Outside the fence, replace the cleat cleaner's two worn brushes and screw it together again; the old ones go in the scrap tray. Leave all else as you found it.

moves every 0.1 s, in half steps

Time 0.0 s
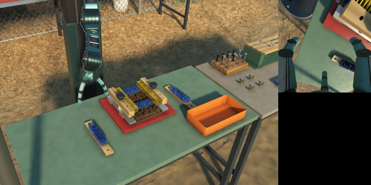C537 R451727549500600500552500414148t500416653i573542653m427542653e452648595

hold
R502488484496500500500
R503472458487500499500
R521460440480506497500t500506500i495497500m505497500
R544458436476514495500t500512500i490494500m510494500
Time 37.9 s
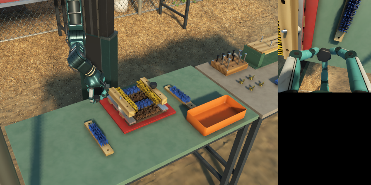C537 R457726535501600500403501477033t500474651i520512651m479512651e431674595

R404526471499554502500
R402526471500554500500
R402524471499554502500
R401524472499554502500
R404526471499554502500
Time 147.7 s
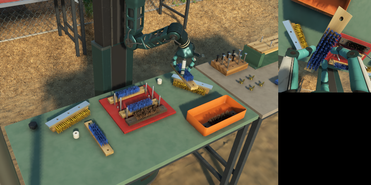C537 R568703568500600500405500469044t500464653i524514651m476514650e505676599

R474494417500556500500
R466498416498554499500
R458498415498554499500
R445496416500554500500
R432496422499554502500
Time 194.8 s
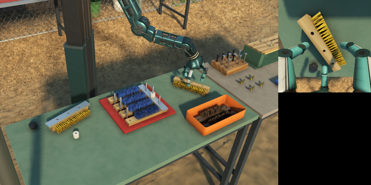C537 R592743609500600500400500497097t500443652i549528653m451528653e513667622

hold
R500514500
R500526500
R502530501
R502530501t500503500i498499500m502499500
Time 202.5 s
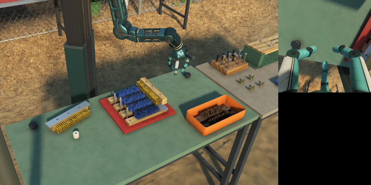C537 R570730614499600499405499469051t500466652i529517652m471517652e490675626

R571516577501456498500
R569518576501458498500
R565528575503460499500
R560540566503464499500
R539552543503476499500
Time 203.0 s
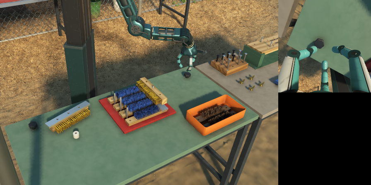C537 R588737634500600499424499436049t500467653i528516652m471517652e509669628

R518556520501488498500
R505538504
hold
hold
hold
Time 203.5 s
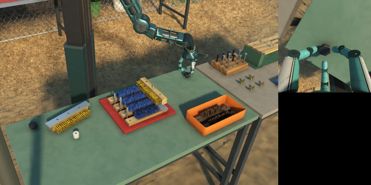C537 R590745636500600500427500432049t500467653i528516652m471517652e514667628

hold
hold
hold
R500516500
R500530500502500501500t500503500i498499500m502499500
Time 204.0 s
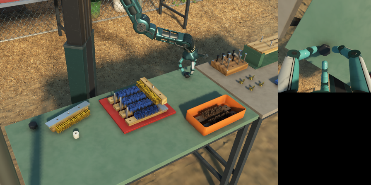C537 R590746636501600500427500432049t500467653i528516652m471517652e515666628

R502534501t500505500i493496500m506496500
R502528501500500500500t500505500i492495500m509495500
R500516500t500505500i496498500m504498500
Rt500505500i496498500m504498500
Rt500503499i497498499m503498499
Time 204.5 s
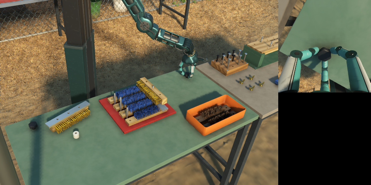C537 R591751636500600500427500432037t500473653i523513652m477513652e519664628

Rt500508496i489494495m511493495
Rt500514494i482490491m519489491
Rt500516493i480488489m521488489
R499484504500496500500m520489490
R494454510500492500500
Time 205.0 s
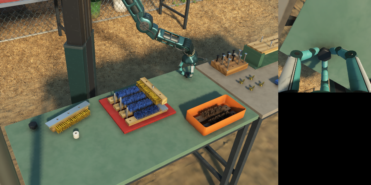C537 R590750636500600500428500431033t500474652i521512652m479512652e518665628

R487428523500480500500i481489490
R477414536500466500500
R471408547500458500500
R471408553499454502500
R473416552499454502500
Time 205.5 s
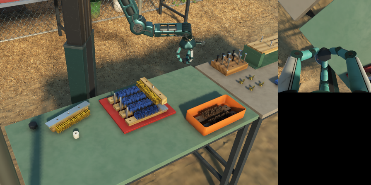C537 R584728646501600500451500413033t500474652i521512651m479512652e510669631

R476430544501460503500
R482452530501474503500
R492478514502488501500
hold
hold
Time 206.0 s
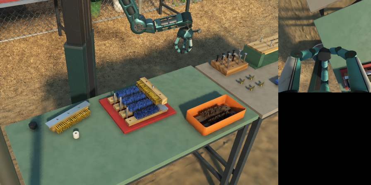C537 R581718653500600500470501404033t500474652i521512651m479512652e510669632

hold
hold
B498500496
R499498502 B489500487
B477501472
